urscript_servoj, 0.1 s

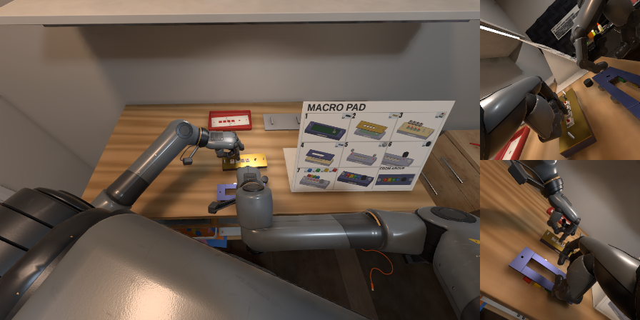R joints 54 27 -95 125 5 -87 93, 356 110 56, 9 2 -100, 92 38 9, 9, tips 17 28 108, 26 64 109, 6 43 75, -13 40 67. L joints -8 36 -4 119 81 -60 -51, 473 183 40, 20 -36 -91, -43 80 -41, 0, tips 24 -44 80, 24 -48 124, 6 -44 75, -13 -40 67. Torso joints 633. Head 22 56. Camera 114 26 596, 52 21 -83, 37 -93 0
servoj([0.9400, 0.4728, -1.6527, 2.1825, 0.0946, -1.5246, 1.6203]) # right
rq_move(231) # right
set_thumb([0.017, 0.028, 0.108]) # right
set_index([0.026, 0.064, 0.109]) # right
set_middle([0.006, 0.043, 0.075]) # right
set_ring([-0.013, 0.040, 0.067]) # right
servoj([-0.1447, 0.6237, -0.0652, 2.0779, 1.4129, -1.0521, -0.8981]) # left
rq_move(255) # left
set_thumb([0.024, -0.044, 0.080]) # left
set_index([0.024, -0.048, 0.124]) # left
set_middle([0.006, -0.044, 0.075]) # left
set_ring([-0.013, -0.040, 0.067]) # left
set_torso([0.633])
set_head([0.3824, 0.9779])

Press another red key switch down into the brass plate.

servoj([0.9411, 0.4731, -1.6494, 2.1806, 0.0990, -1.5222, 1.6182]) # right
set_middle([0.006, 0.044, 0.074]) # right
set_ring([-0.013, 0.040, 0.066]) # right
servoj([-0.1425, 0.6201, -0.0755, 2.0625, 1.4072, -1.0506, -0.9068]) # left
set_thumb([0.023, -0.044, 0.080]) # left
set_index([0.024, -0.047, 0.124]) # left
set_middle([0.006, -0.044, 0.076]) # left
